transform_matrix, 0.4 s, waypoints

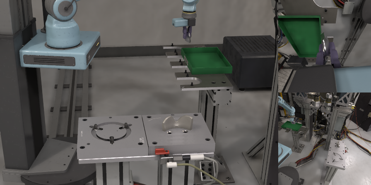R 606 224 847, 0 0 -100, -91 -42 0, 12. Base. Camera 632 -1888 1508, -11 90 -42, 99 12 0
matrix: 0.420 -0.908 0.000 0.606 -0.908 -0.420 0.000 0.224 0.000 -0.001 -1.000 0.847; gripper: 0.012
base: 0.000 0.000 0.000

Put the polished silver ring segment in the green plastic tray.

matrix: 0.526 -0.851 0.001 0.682 -0.851 -0.526 0.002 0.277 -0.001 -0.002 -1.000 0.763; gripper: 0.000
